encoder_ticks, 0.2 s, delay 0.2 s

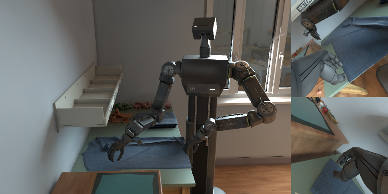R joints 3 14 13 94 -18 -62 37, 495 -448 107, 10 -19 -98, 70 -69 21, 23, tips 13 24 103, 17 57 105, 4 61 105, -10 61 102, -23 62 92. L joints 55 28 -102 110 42 -39 18, 316 -51 100, -7 -2 -100, -21 98 -1, 23, tips 13 -23 103, 18 -58 105, 3 -61 105, -11 -61 102, -23 -62 91. Torso joints 831. Base. Camera 1660 8 867, -92 -22 -31, -23 97 -2
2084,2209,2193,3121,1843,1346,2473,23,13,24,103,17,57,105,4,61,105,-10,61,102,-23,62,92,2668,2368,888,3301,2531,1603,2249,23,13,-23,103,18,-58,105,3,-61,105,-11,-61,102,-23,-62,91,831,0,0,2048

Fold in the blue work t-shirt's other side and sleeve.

2176,2249,2218,2943,1916,1399,2460,28,13,19,105,17,60,106,4,60,106,-10,60,102,-23,62,92,2649,2333,884,3246,2490,1611,2239,28,12,-19,105,17,-59,106,3,-59,106,-11,-61,102,-23,-62,91,831,0,0,2048
